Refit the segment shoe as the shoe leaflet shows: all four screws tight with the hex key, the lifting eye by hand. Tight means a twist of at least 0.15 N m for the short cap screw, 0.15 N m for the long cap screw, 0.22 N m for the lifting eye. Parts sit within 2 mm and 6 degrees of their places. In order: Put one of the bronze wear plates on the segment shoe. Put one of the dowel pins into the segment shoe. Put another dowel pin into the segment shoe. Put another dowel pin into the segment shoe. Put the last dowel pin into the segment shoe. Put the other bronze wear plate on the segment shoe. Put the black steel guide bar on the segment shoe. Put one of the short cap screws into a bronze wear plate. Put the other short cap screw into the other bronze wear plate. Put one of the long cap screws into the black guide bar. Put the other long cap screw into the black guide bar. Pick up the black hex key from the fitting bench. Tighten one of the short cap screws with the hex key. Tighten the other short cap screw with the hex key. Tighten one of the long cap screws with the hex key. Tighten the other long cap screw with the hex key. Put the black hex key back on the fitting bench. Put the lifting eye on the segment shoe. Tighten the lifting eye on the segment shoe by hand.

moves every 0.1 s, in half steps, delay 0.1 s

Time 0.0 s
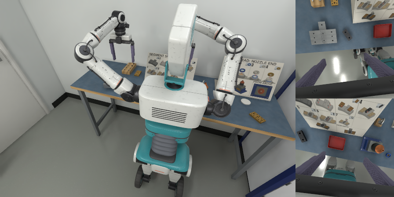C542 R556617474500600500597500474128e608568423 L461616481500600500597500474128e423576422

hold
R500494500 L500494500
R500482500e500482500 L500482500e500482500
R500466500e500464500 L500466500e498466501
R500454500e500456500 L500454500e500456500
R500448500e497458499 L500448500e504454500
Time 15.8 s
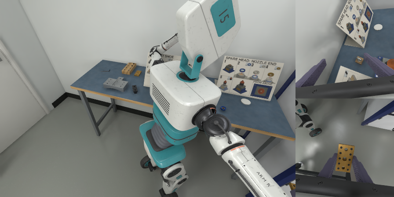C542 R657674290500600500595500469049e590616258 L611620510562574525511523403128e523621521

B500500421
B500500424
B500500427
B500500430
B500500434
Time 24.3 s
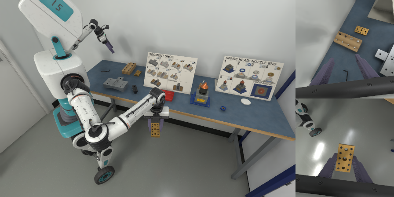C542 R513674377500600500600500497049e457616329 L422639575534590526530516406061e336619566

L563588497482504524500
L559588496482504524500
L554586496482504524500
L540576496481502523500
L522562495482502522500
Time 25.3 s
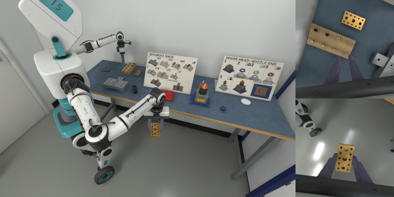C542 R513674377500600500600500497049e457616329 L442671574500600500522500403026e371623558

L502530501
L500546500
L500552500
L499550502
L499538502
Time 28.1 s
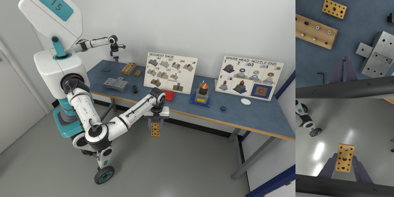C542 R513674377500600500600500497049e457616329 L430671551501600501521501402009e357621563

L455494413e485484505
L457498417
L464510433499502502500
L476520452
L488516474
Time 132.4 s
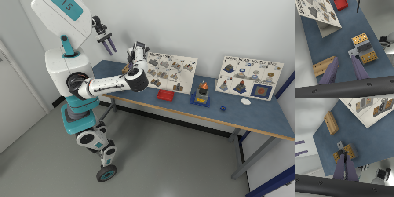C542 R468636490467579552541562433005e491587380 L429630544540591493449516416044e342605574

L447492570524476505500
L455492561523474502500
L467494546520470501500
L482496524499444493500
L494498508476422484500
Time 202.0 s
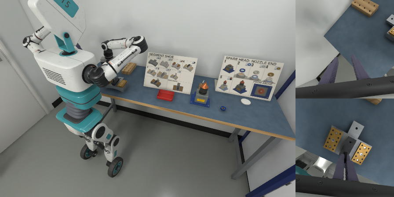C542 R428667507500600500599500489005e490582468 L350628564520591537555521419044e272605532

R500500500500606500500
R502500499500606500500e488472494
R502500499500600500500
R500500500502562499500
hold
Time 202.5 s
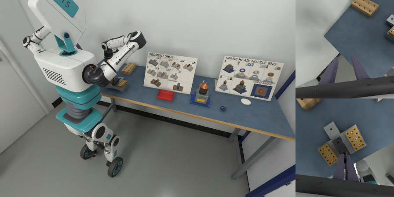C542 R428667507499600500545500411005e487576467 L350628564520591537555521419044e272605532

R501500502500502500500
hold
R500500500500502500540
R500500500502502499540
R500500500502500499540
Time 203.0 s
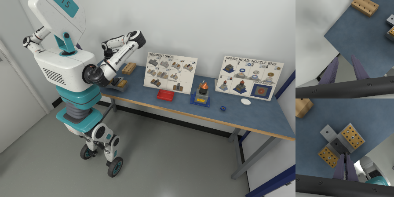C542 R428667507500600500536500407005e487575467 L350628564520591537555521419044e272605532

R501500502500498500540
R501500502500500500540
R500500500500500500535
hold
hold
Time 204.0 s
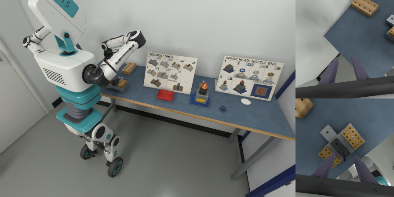C542 R428666507500600500536500407066e487575467 L350628565520591537555521419044e272605532

R519476492500490500500
R538492488500480500500
R546500490500474500500
R545500491500472500500
R535500488499474498500
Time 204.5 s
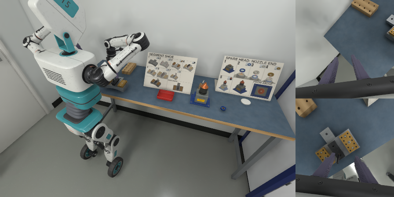C542 R436662505500600500551500414066e492576460 L351628564520591537555521419044e272605532

R528500481499474498500e518504473
R518500473500474500500
R506500467500474500500
R487500463499474498500
R471500464499474498500
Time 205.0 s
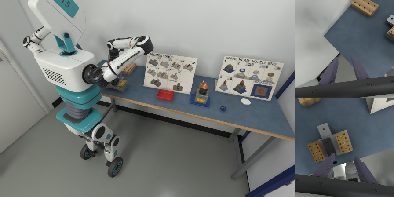C542 R441662498500600500571500429066e498578452 L351628564520591537555521419044e272605532

R465500478500474500500
R465500495498472501500
R469500512498474501500
R474500523500474500500
R481500532500474500500
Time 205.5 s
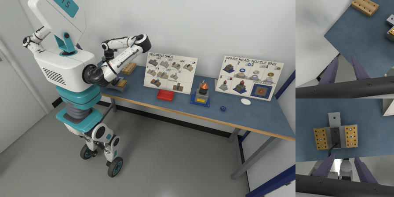C542 R432662496500600500586500449065e495577457 L350628565520591537555521419044e272605532

R491500543500474500500e483504529
R504500555501474502500e489508522
R517500561501474502500
R529500553500474500500
R535502537500474500500
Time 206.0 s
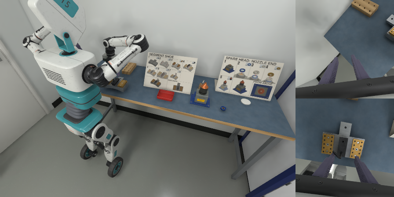C542 R433662509500600499596500473066e492580465 L350628564520591537555521419044e272605532

R535500519502474499500
R536500507502474499500
R532500493502474499500
R526500482500474500500
R516500467500474500500
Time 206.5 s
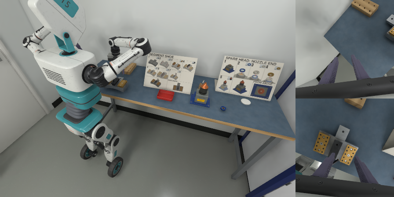C542 R442662512500600500600500498066e496584462 L350628565520591537555521419044e272605532

R505500455500474500500
R493500458500474500500e510494479
R482500471500474500500
R473500485500474500500
R466500497499472498500
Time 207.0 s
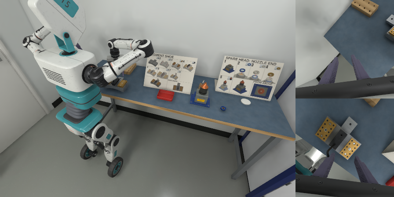C542 R441662503500600501597500523065e499584456 L350628564520591537555521419044e272605532

R462500509499472498500
R460500523498474501500
R462500540499474503500
R468500556501474502500
R481500557500474500500
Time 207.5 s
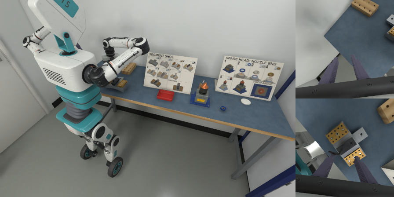C542 R431662509500600500588500547066e493585466 L350628564520591537555521419044e272605532

R497500548500474500500
R512500538503474501500e492506510
R520500530503474501500e500502500
R525500519500474500500
R532500507500474500500
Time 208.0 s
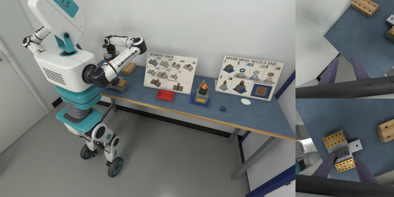C542 R432662520500600500574500568066e489587472 L350628564520591537555521419044e272605532

R536500490502474499500
R540500473502474499500
R525500466500474500500
R506500467500474500500
R490500471500474500500
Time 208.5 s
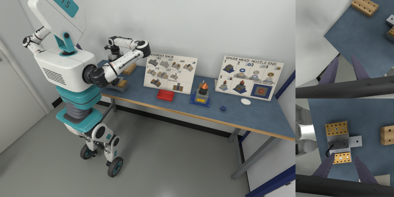C542 R440662515500600500554500584065e495589465 L351628564520591537555521419044e272605532

R480500475500474500500
R469500480500474500500
R457500486498474501500
R443500502498474501500e467490537
R438500516500474500500
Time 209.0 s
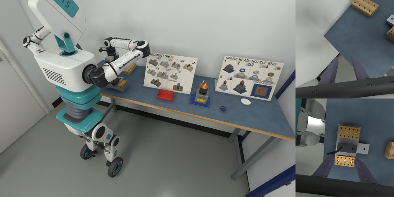C542 R432662510500600500532500595065e495589466 L350628564520591537555521419044e272605532

R447500525500474500500
R463500530500474500500
R479500534500474500500
R489500534501474502500
R503500532501474502500
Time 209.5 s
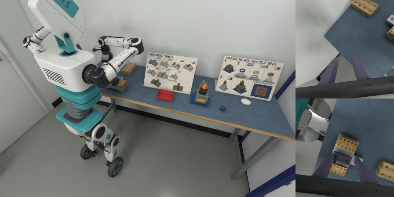C542 R421662517500600499507501600066e485589477 L350628564520591537555521419044e273605532

R518500529500474500500
R535500519500474500500
R546500510503474501500
R543500495502474499500
R531500481500474500500e523498477
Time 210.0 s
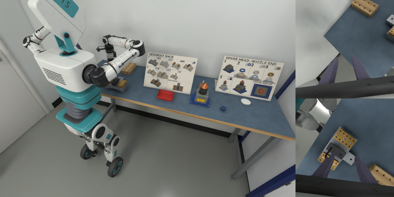C542 R429662523500600500481500598066e487592476 L350628564520591537555521419044e272605532

R515500473500474500500
R503500466500474500500
R493500461500474500500
R483500461499474498500
R466500468499474498500
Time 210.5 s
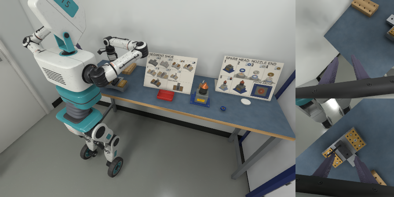C542 R431662514500600500457499590065e492592471 L350628565520591537555521419044e272605532

R453500477498474501500
R454500483498474501500
R465500488500474500500
R479500490500474500500
R497502492500476500500e497496499
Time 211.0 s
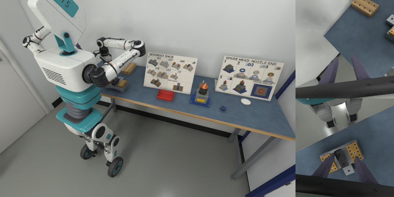C542 R420662509500600500436500577066e488592475 L350628565520591537555521419044e272605532

R528512491505484497500
R550520488507494493500
R538526491505500494500
R513528498
R500518500
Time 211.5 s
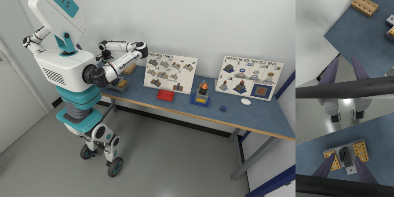C542 R427666506504600504429500571066e492593471 L351628564520591537555521419044e272605532

hold
hold
hold
R500500500500500500460
R500500500500500500460
R500500500500500500460
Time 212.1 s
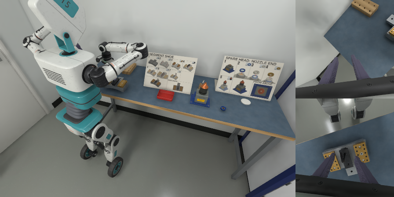C542 R427668506504600504429500571066e492594472 L350628565520591537555521419044e272605532

R500500500500500500460
R500500500500500500462
hold
hold
R500500500
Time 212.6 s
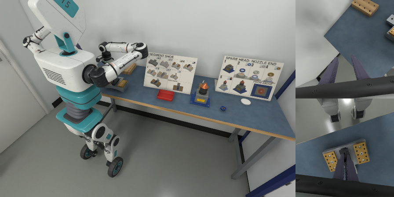C542 R427668506504600504429500571005e492594472 L350628565520591537555521419044e272605532

R500500500500502500500
R501500502496514505500
R503500505492532510500
R502500503494558509500
R501500502499580503500e499488496
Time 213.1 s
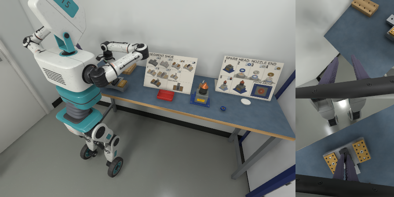C542 R428668507500600500443500582005e493596471 L351628565520591537555521419044e272605532

R500500500502590499500
R500500500500592500500
R500500500500594500500
R500500500500594500500e494482499
R500500500500592500500
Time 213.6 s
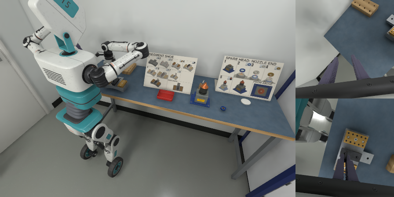C542 R428668507500600500525500597005e493593470 L350628564520591537555521419044e273605532

R501500502500586500500
R501500502497554499500
R500500500497520499500
hold
hold
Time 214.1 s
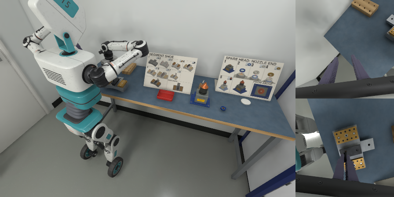C542 R428668507500600500568500573005e492590470 L350628565520591537555521419044e273605532

R500500500500482500500 L520502491493514497484
R500496500500464500500 L541506482487528495500
R498484501500472500500e497490499 L558510475485534493500
R499470503501490502500 L569512470486534490500
R501456512506504513500 L575510468487534487500
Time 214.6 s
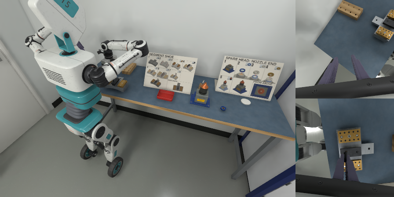C542 R428665507500600500554500584005e492590470 L360629560530592524538511408038e275605534

R503450525513512525500 L579510467487534487500
R504444538514514531500 L582510468488534486500
R505442545514514531500 L581510466490532485500
R505442550513514533500 L578510468493532483500
R509444552513512533500 L578508468492532481500e531508520
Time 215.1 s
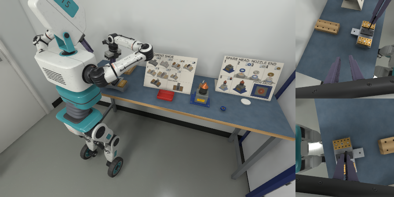C542 R429651516476596513562505578005e500591459 L382632551545589501507498400028e284607543

R508448550513512533500e521516466 L579508467494532480500e531512520
R507452546513514533500 L579506467494530477500
R504456538511512534500 L578506468494530477500
R502466530507516534500 L578508468496528476500
R501482519484544533500 L575508468495528475500
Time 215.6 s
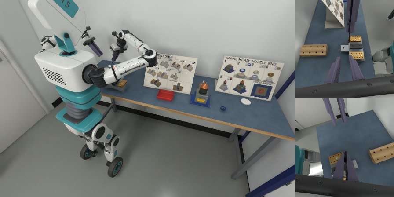C542 R430637528450582527568518571005e506597451 L404634542559578480476494403028e295612549

R499494506457572532500 L567504471496528473500
R497500499444584531500e499476491 L556502476498526472500
R500500500441584531500 L544500482499522474500
R502500499441584531500 L525500490500512483500
R502500499446578530500e495474493 L508500497500504493500
